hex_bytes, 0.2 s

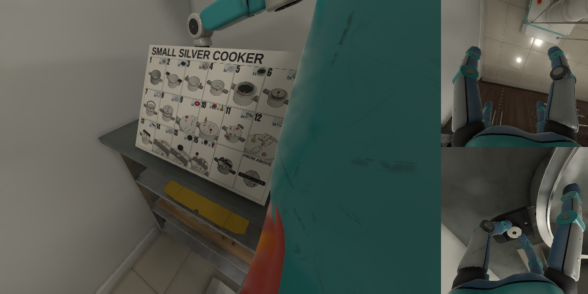R -65 199 642, 0 100 0, -12 0 -99, 17, tips 0 -15 123, 90 0 114, 0 15 122, -91 0 113. L -342 126 -232, 0 100 0, 87 0 50, 126, tips 0 73 123, 73 0 123, 0 -73 123, -73 0 123. Base. Head -60 38. Camera 293, 0 62 79, 100 0 0

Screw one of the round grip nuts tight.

80080080080A805B29FCB8008008007D280082680080080082980081B800800800800800800000800800800800800800800800800800800800800800800800800
